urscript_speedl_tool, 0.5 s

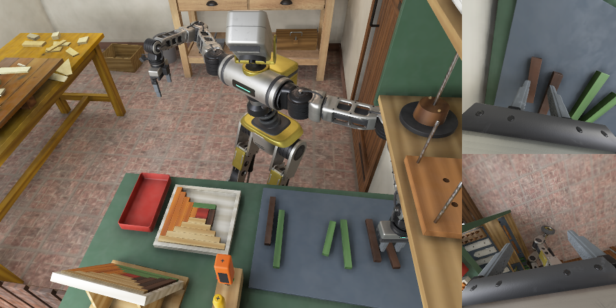R -392 874 1299, 0 100 0, 27 0 96, 110. L 424 993 498, 0 100 0, -100 0 4, 36. Base. Camera 1049, -6 72 69, 100 8 0

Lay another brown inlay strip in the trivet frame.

speedl(in_tool([0.000, 0.000, 0.000, 0.00, 0.00, 0.00]), a=5) # right
rq_move(0) # right
speedl(in_tool([0.007, -0.023, 0.050, 0.00, 0.00, -0.06]), a=5) # left
rq_move(172) # left
set_base([0.000, 0.000, 0.000])
